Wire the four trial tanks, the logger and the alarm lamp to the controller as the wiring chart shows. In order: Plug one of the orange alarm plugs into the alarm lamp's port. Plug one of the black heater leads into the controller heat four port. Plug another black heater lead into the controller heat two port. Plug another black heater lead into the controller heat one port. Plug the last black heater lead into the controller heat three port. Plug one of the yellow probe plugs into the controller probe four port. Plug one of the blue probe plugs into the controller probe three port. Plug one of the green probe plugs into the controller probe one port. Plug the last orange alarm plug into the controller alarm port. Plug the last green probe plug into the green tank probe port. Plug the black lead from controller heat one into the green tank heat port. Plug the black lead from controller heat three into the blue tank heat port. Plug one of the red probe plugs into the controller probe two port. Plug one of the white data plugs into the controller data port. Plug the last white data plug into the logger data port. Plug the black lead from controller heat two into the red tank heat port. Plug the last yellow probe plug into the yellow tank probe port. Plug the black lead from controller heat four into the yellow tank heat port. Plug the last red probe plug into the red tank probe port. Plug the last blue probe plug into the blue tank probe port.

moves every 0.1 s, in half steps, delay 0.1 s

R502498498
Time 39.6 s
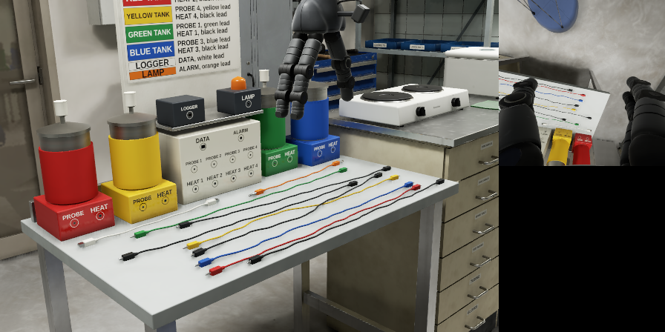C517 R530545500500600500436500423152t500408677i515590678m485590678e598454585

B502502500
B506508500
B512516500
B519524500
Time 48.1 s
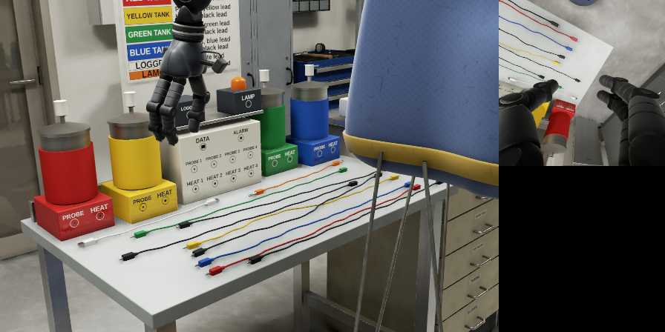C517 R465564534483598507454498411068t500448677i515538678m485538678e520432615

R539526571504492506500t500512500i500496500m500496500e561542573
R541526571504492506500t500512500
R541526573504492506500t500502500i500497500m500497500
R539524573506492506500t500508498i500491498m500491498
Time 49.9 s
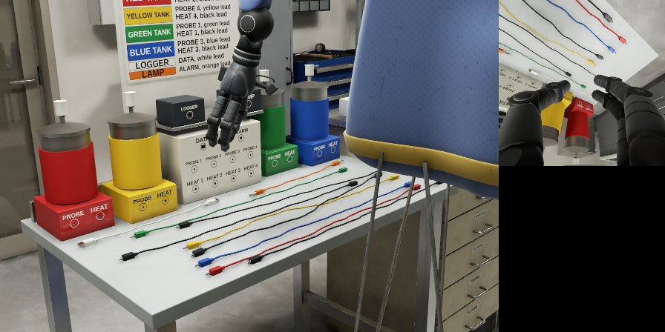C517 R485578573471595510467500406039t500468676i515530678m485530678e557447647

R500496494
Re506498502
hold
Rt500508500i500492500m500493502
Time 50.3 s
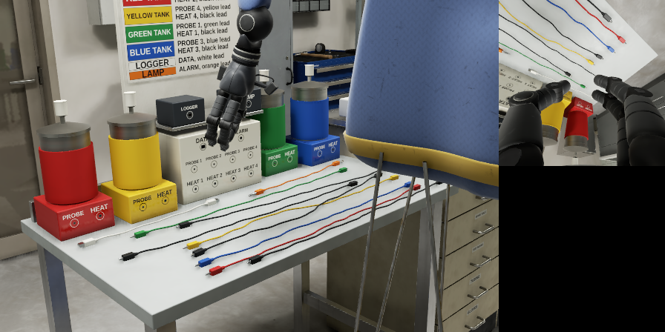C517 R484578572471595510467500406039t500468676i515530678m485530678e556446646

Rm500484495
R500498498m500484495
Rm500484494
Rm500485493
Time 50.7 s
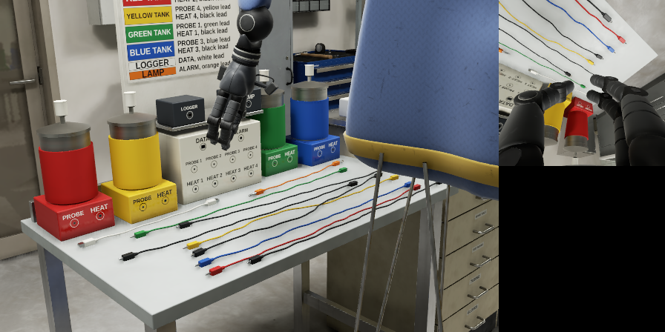C517 R484578572471595510467500406022t500475676i515523678m485517675e556446646

Rm500485493
Rm500486492
Rm500486491
Rm500487491
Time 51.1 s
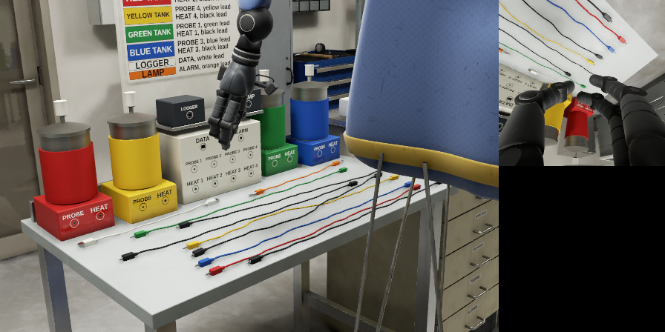C517 R484578573471595510467500406012t500476676i515522678m485500667e556446646

Rm500488490
Rm500488490
Rm500489489
Rm500490489
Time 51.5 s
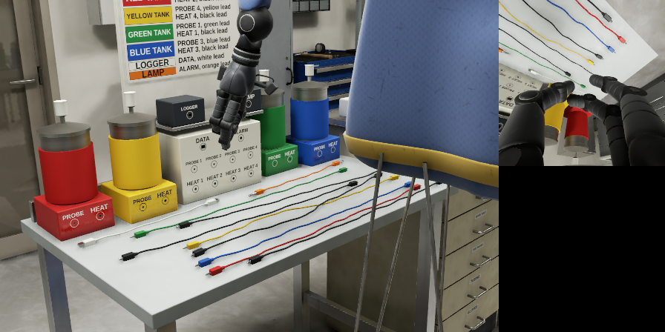C517 R484578573471595510467500406005t500476677i515522678m485485656e556446646

Rm500492491
Rm500494491
Rm500495492
Rm500496492
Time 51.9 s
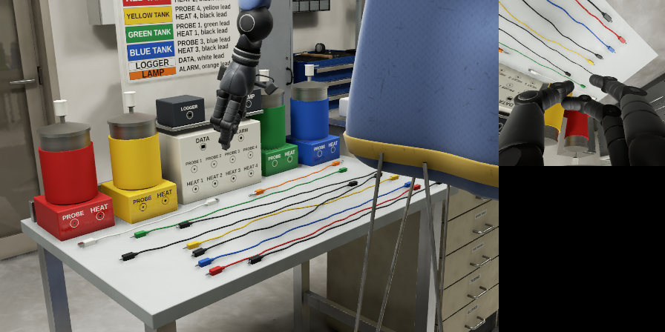C517 R484578573471595510467500406003t500475677i515522678m485478648e556446646

Rm500496492
Rt500502499m500496492
Rt500504498m500497493
Rt500505498m500498494
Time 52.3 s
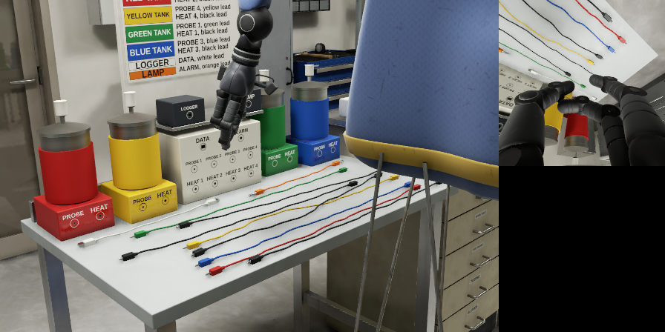C517 R484578573471595510467500406000t500476676i515522678m485475640e556446646

Rt500505497m500499494
Rt500504497m500499494
Rt500503497m500499494
Rt500503497m500499494
Rt500503497m500500494
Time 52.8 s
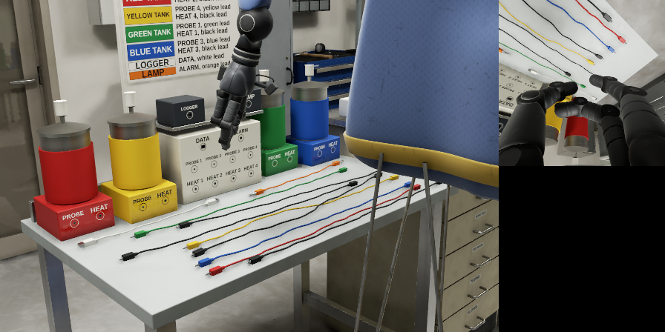C517 R484578573471595510467500406000t500482672i515522678m485474632e556446646

Rt500503497m500500495
Rm500501495
Rm500501495
Rm500501495
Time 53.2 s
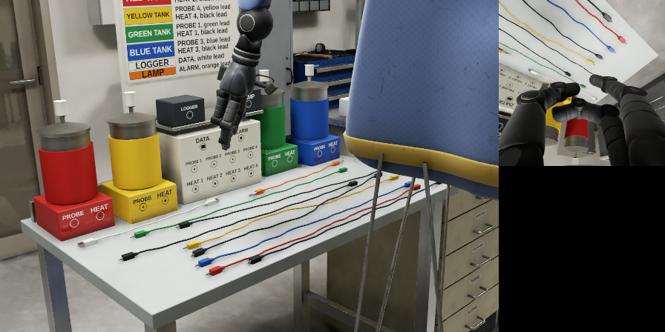C517 R484578573471595510467500406000t500486668i515522678m485474624e556446646

Rm500501496
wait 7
Rt500496500i500502500
hold
Ri500502500
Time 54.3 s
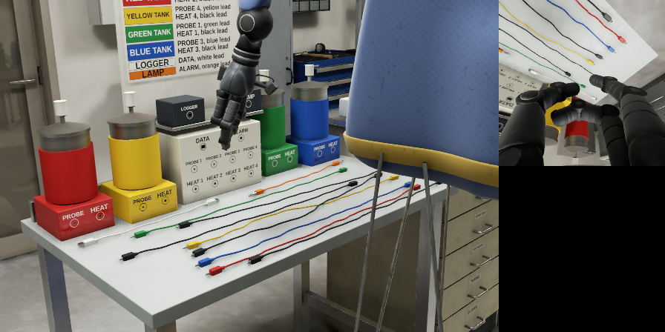C517 R484578573471595510467500406000t500484668i515523678m485475619e556446646

hold
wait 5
R502500512500498502500
R507502530498494504500
R511506550496492506500
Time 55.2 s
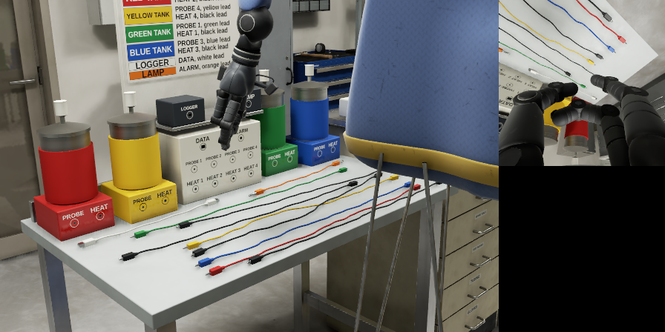C517 R484578574471595510468500405000t500482668i515524678m485475619e558447647

R513510564494490508500e619538552
R514516576492488508500
R514520584492488510500
R516526584492488510500e647556535
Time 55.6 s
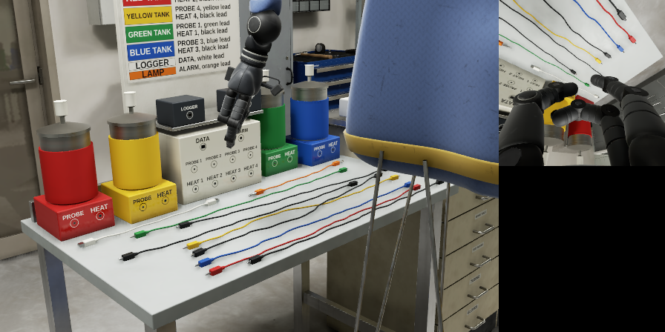C517 R487580587466594504475494403000t500482668i515524678m485475619e581454657

R514526582492486510500
R514530580492486510500
R518532578490488512500e618548510
R520534578490488512500
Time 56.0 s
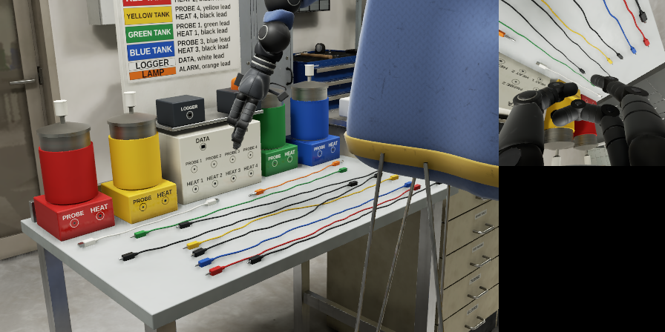C517 R490587605460591494485487402000t500482668i515524678m485475619e608465663

R518534576492486510500
R517536574492486510500
R517538572492488512500e564532495
R517540570492488512500
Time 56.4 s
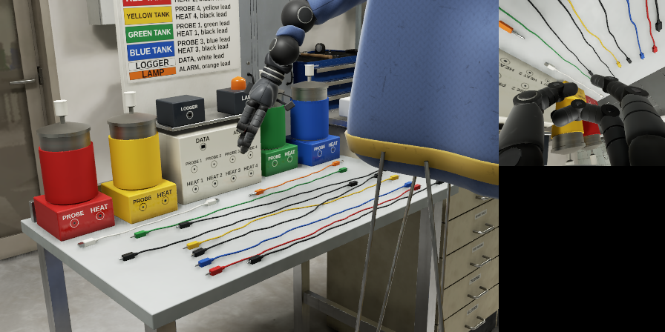C517 R493595622454587484496480402000t500482668i515524678m485475619e627473663

R515540566492488510500
R517540568492486510500
R517544566494484510500e512524500
R517546564494482508500
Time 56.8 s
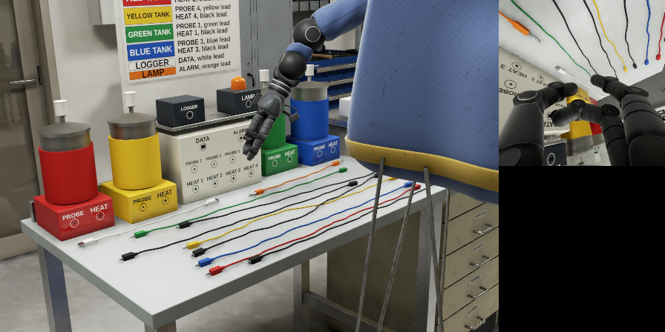C517 R497604637450582474508474404000t500482668i515524678m485475619e636479662

R517548560494478508500e488534502
R517558558496476506500e482550500
R517558556496476508500
R515554548496480506500
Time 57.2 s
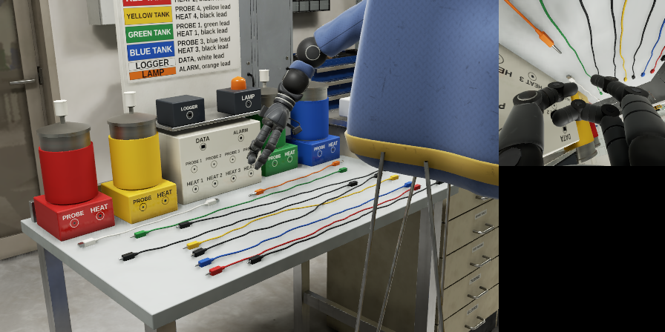C517 R500616651450578462525471408000t500482668i515524678m485475619e634485662

R513548540496484504500
R507532528498488504500
R506518516500492504500
R504508506
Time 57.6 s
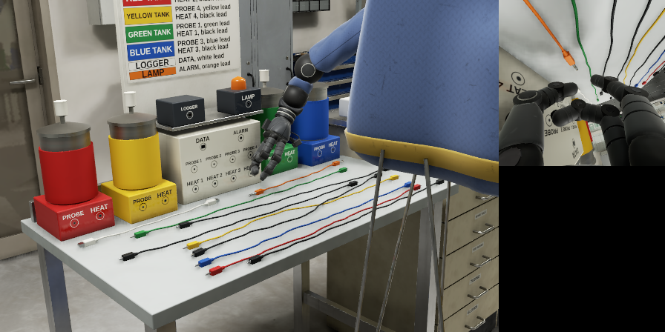C517 R503626660453574453538469413000t500482668i515524678m485475619e626491663

hold
hold
hold
Rt500487502
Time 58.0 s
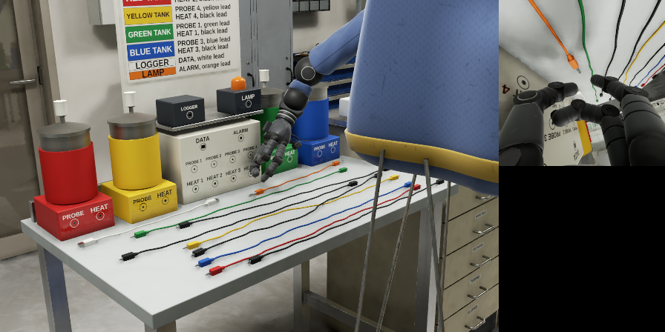C517 R503628661453574452540469414000t500482668i515524678m485475619e625492663

hold
Rt500488501
hold
Rt500496498
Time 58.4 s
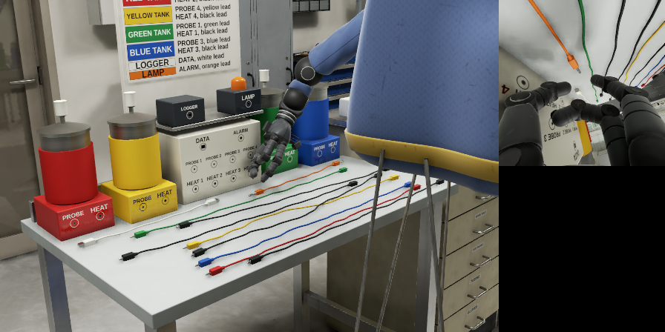C517 R503628661453574452540469414007t500470670i515524678m485475619e625492663

Rt500493498
Rt500491498
Rt500491498
Rt500493498
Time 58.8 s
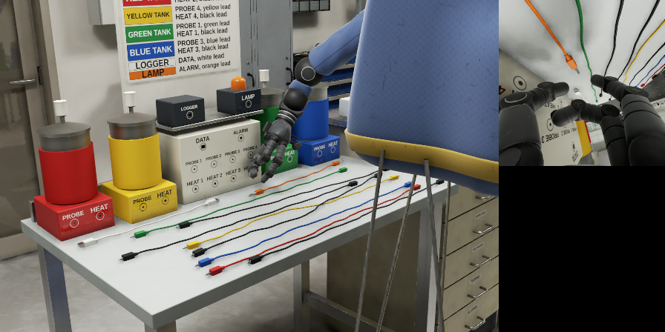C517 R503628660453574452540469414011t500466668i515524678m485475619e625492663

Rt500497498
Rt500501498
Rt500505498
Rt500507498
R504492502t500506499
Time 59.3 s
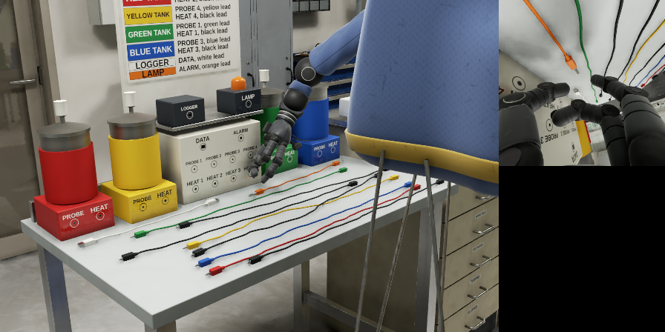C517 R503628660453574452540469413007t500469665i515524678m485475619e625492663

R508492496t500502501
R512490488t500497503
R514490482t500495504
R518490478t500495503
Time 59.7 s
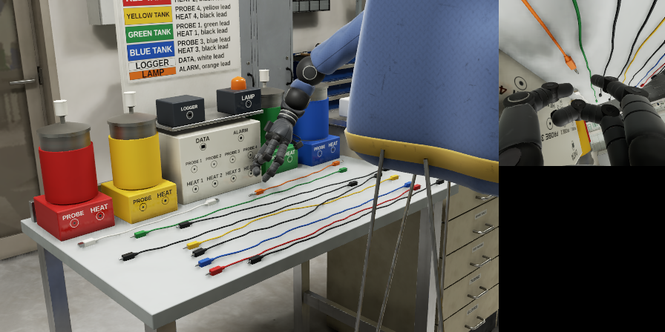C517 R505627660453574452540469413003t500474665i515524678m485475619e627491663

R520492476t500496502
R518492478t500497502
R514492482500498500500
R510494488
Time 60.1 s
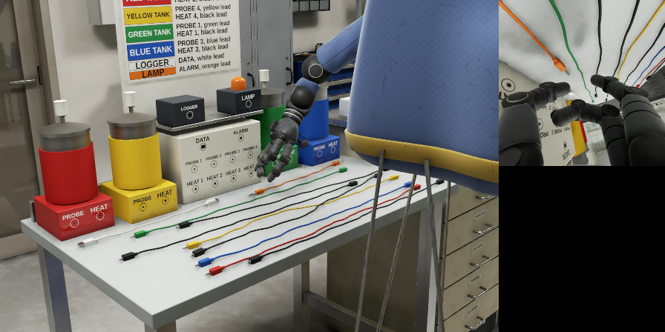C517 R509626656453574452540470413009t500468668i515524678m485475619e632491662

R506494490e496496502
hold
hold
hold
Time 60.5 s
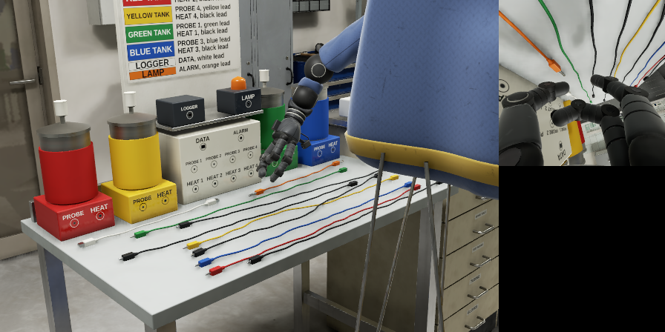C517 R510625654453574452540470414010t500467669i515524678m485475619e633489662

hold
Rt500493501m500502508
Rm500504510
Rm500504509
Rm500502508
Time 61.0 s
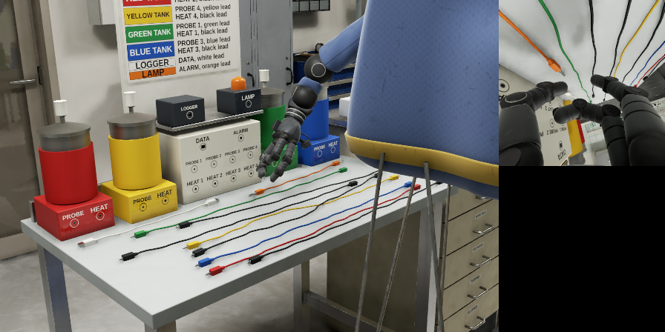C517 R510625654453574452540469414015t500462670i515524678m485476625e633489662

Rm500501506
Rm500500506
Rm500501505
Rt500500499m500501505
Rm500501505
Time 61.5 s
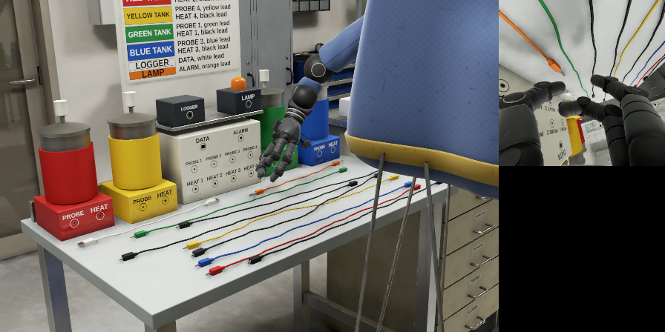C517 R510625654453574452540469414019t500460670i515524678m485479636e633489662

Rm500501505
Rm500501505
Rm500501505
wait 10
Rt500479507i500518500m500525521
Rt500474507m500562533
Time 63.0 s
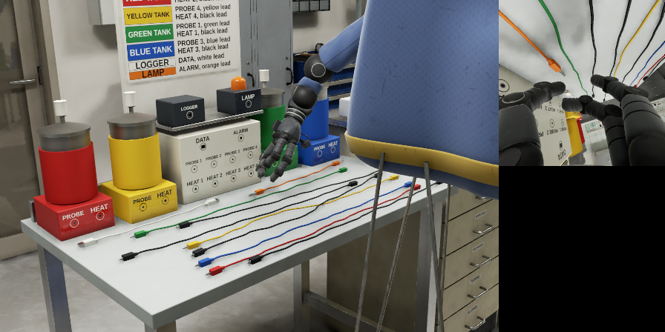C517 R510625654453574452540469414019t500460669i515524678m485480645e633489662

hold
Rt500488501
Rt500493500
Rt500497499
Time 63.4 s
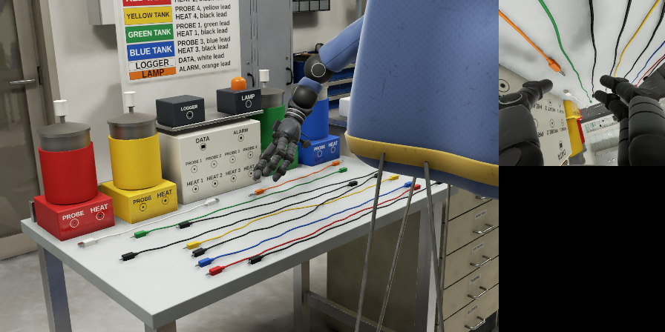C517 R510625654453574452540469414083t500434677i515542678m485538678e633489662

Rt500508499
Rt500518500
Rt500518500
Rt500514500
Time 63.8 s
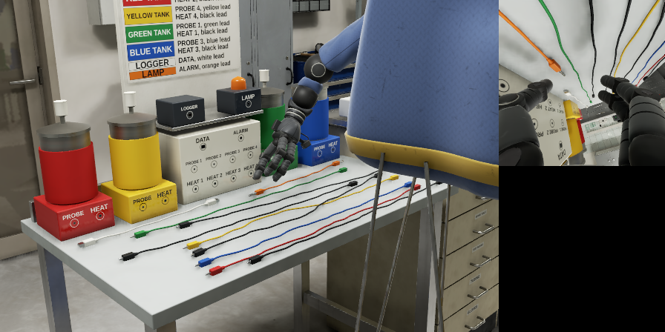C517 R510625654453574452540469414080t500439676i515542678m485542678e633489662

Rt500501500
Rt500504499i500495499m500495499
Rt500503500i500501500m500501500
Rt500505500i500501500m500501500
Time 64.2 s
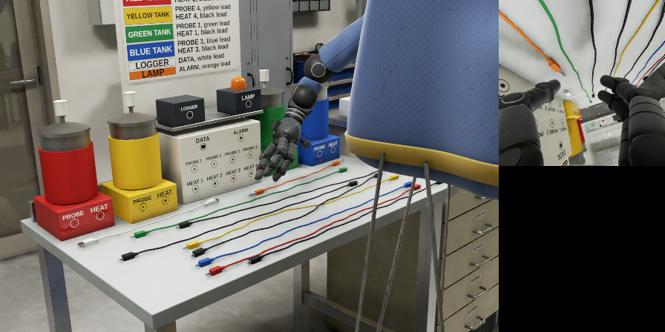C517 R510625654453574452540469414066t500451676i515540678m485540678e633489662

Ri500499500m500500501
Rt500502500i500501500m500501500
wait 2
Ri500490501m500491502
Rm500484497
Ri500489501m500484497
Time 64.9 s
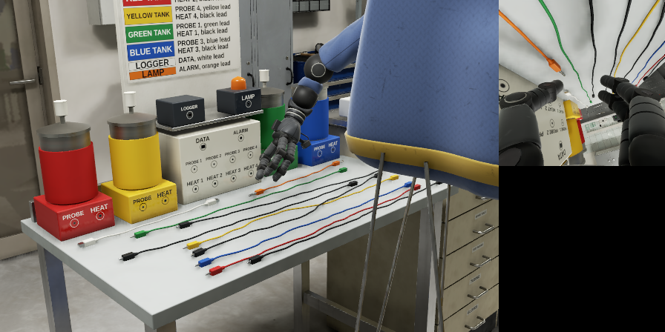C517 R510625654453574452540469414063t500455676i515540678m485541678e633489662

Ri500489499m500484496
Ri500492499m500484495
Rm500485494
Rm500485494
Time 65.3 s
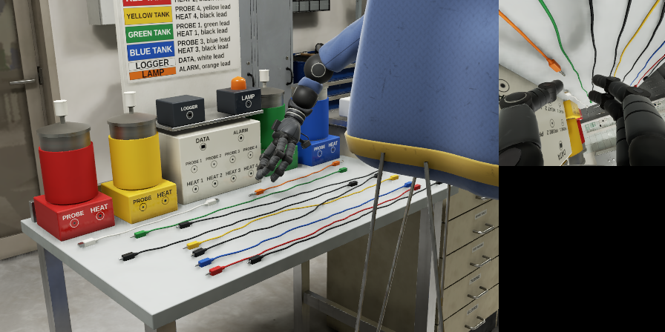C517 R510625654453574452540469414045t500455676i515527678m485520674e633489662

Rm500486493
Rm500486492
Rm500487492
Rm500487491
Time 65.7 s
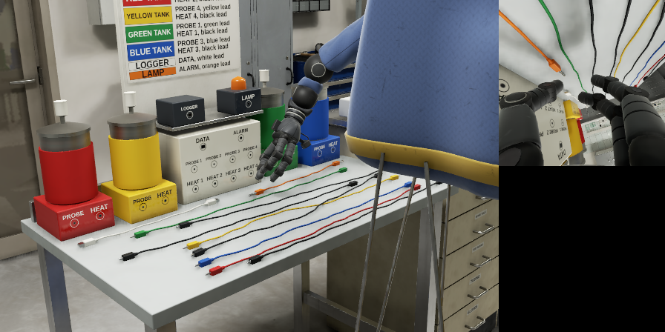C517 R510625654453574452540469414035t500455676i515525678m485502666e633489662

Rm500488490
Rm500488490
Rm500489490
Rm500490489
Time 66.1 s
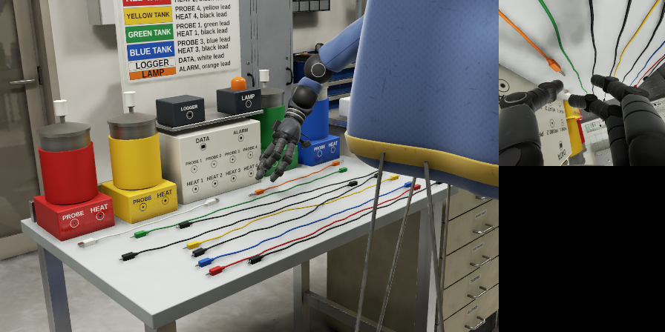C517 R510625654453574452540469414028t500455676i515525678m485487654e633489662

Rm500491489
Rm500493490
Rm500496492
Rm500498493
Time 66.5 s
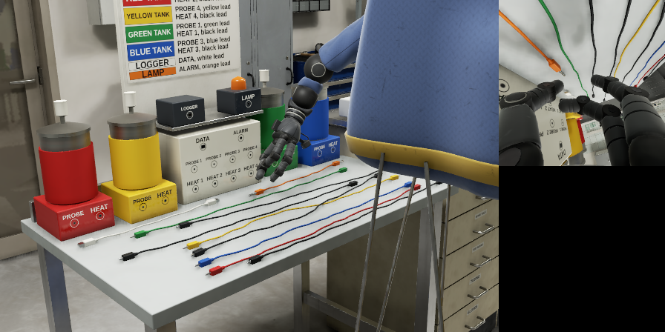C517 R510625654453574452540469414021t500456676i515525678m485476641e633489662

Rm500499494
Rm500499494
Rm500500494
Rm500500494
Rm500500495
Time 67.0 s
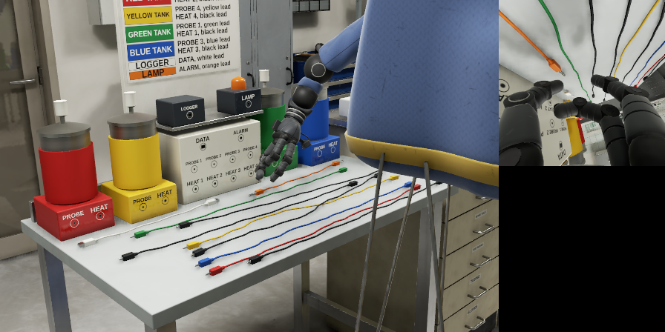C517 R510625654453574452540469414021t500456676i515525678m485473629e633489662

Rm500500495
Rm500501495
Rm500501495
Rm500501495
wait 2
Rm500500499
hold
Rt500495500
Rt500505499
Rt500521498
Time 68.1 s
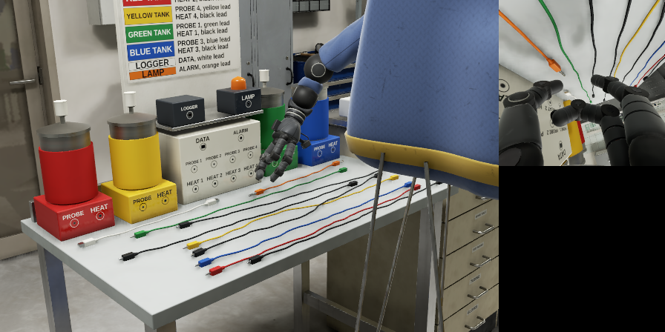C517 R510625654453574452540469414023t500454676i515525678m485475619e633489662

Rt500521498
Rt500521497
Rt500515496
hold
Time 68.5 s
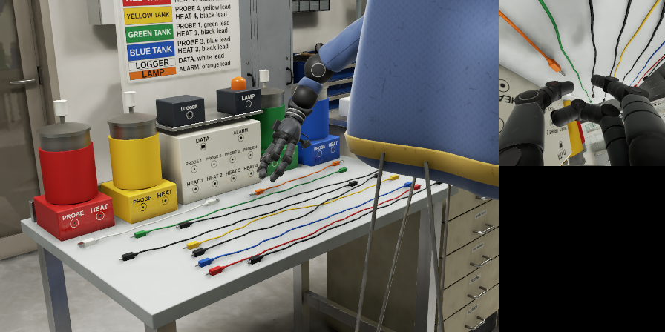C517 R510625654453574452540469414000t500478674i515525678m485475619e633489662

Rt500507497
Rt500505497
Rt500504497
hold
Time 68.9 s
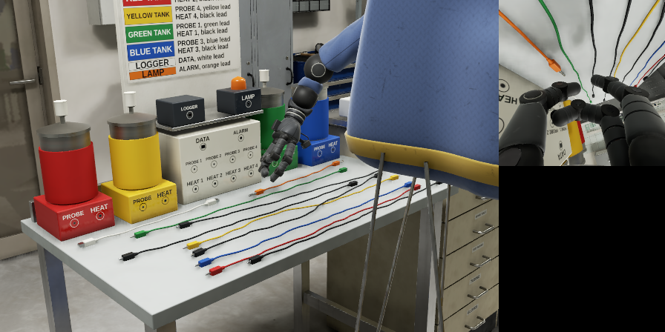C517 R510625654453574452540469414000t500487669i515525678m485475619e633489662

hold
Rt500444509i500495500m500526548
Rt500446509m500543559
Rt500455504i500495500m500540548
Rt500482498i500495500m500524518
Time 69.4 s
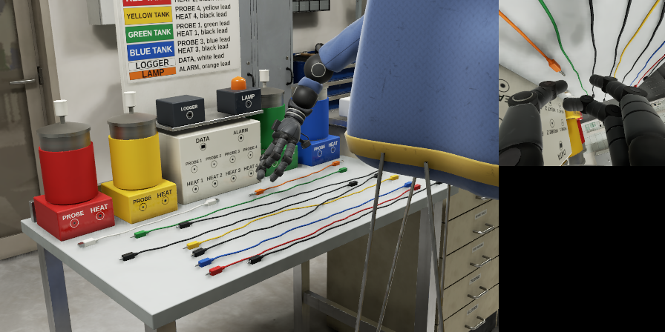C517 R510625654453574452540469414034t500450678i515522678m485491660e633489662

Rt500491499i500495500
Rt500488500i500499500m500501501
Rt500495502i500496499m500496499
Rt500498500i500499500m500501500
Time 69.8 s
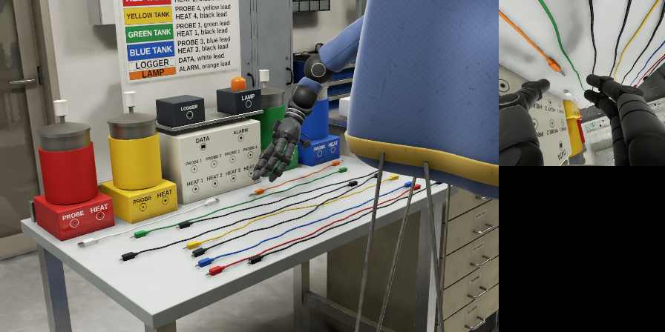C517 R510625654453574452540469414064t500429677i515517678m485515678e633489662

Rt500510499m500501500
Rt500517499
Rt500519499
Rt500516500
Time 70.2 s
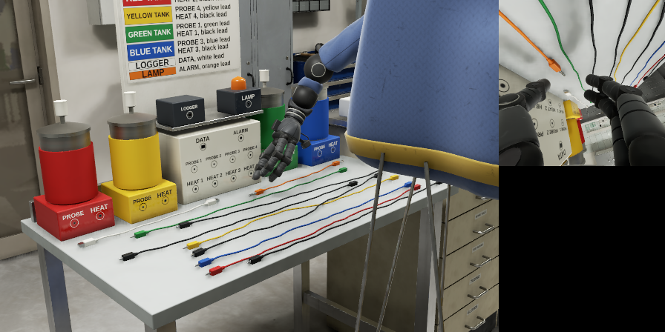C517 R510625654453574452540469414058t500435677i515516678m485515678e633489662

Rt500512500
Rt500512500
Rt500512500
Rt500512500
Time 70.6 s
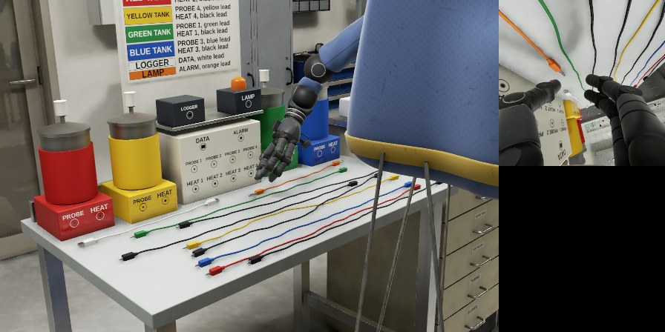C517 R510625654453574452540469414040t500453677i515516678m485515678e633489662

Rt500512500
Rt500512500
Rt500513500
Rt500513500
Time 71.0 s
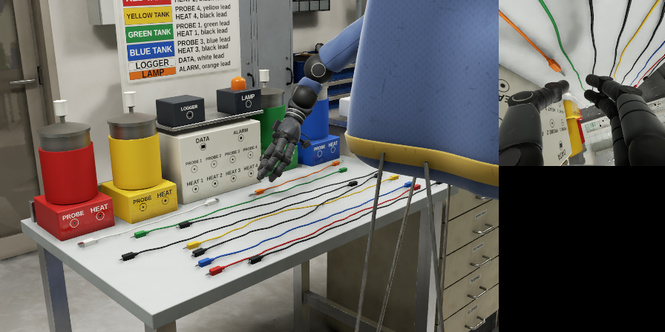C517 R510625654453574452540469414025t500468677i515516678m485515678e633489662

Rt500507500i500499500m500499500
Rt500509496i500492497m500493497
Rt500504500i500499500m500501500
Rt500506498i500497499m500497499
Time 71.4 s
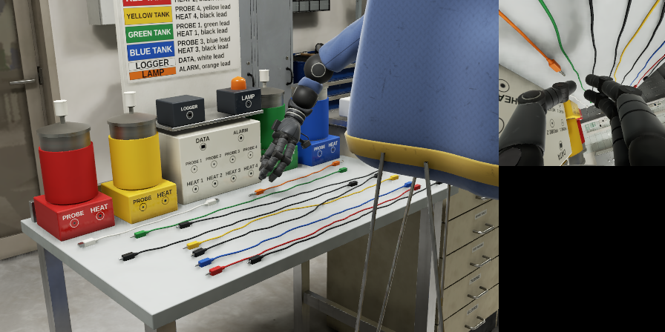C517 R510625654453574452540469414011t500480676i515514677m485513677e633489662

Rt500511497i500494498m500493498
Rt500500501i500501500m500501500
Ri500504502m500505502
hold
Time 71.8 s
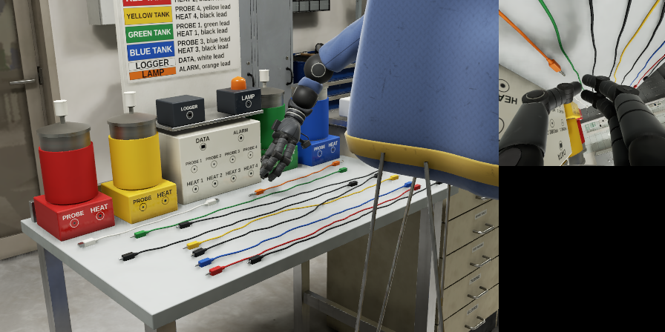C517 R510625654453574452540469414000t500489674i515509676m485509676e633489662

hold
Ri500509500m500485493
Rm500485493
Ri500509500m500485493
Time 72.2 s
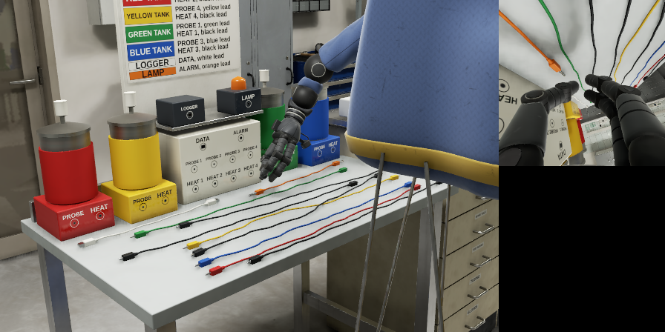C517 R510625654453574452540469414008t500484676i515516678m485512677e633489662

Rm500486492
Rm500486491
Rm500486491
Rm500487490
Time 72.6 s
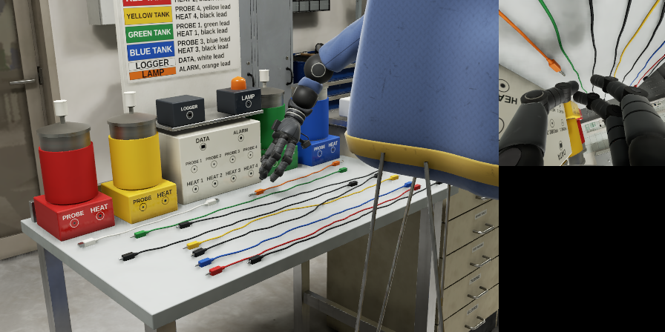C517 R510625654453574452540469414004t500483677i515524678m485494668e633489662

Rm500487490
hold
Rm500489491
Rm500489491
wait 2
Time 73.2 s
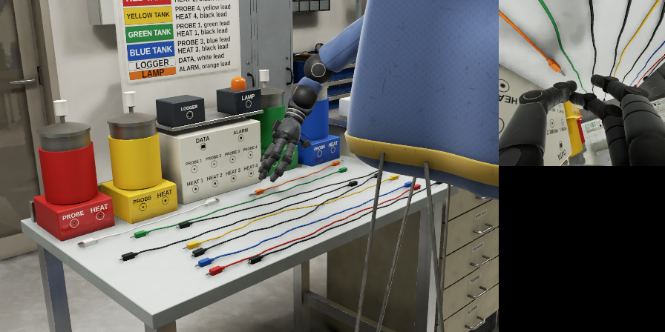C517 R510625654453574452540469414004t500479678i515525678m485488664e633489662

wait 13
Rm500491491
hold
Rm500491491
Rm500490491
hold
hold
Rt500491499
Rt500489499
Rt500488499m500492492
Rt500488500m500495493
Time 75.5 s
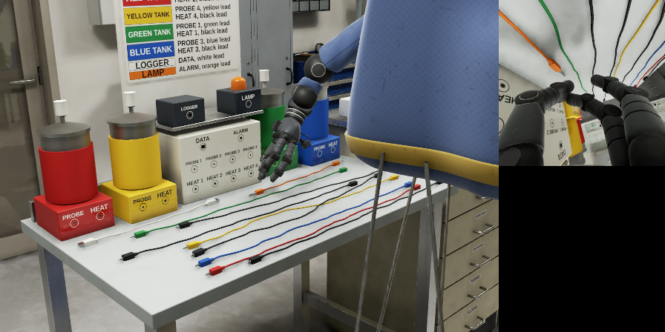C517 R510625654453574452540469414008t500472677i515525678m485482658e633489662

Rt500491500m500497494
Rm500498495
Rm500498495
Rm500498495
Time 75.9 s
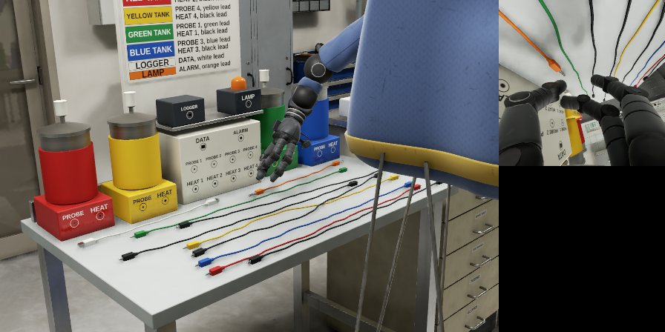C517 R510625654453574452540469414018t500460677i515525678m485477649e633489662

Rm500498495
Rm500499495
Rt500501500m500499495
Rt500503499m500499495
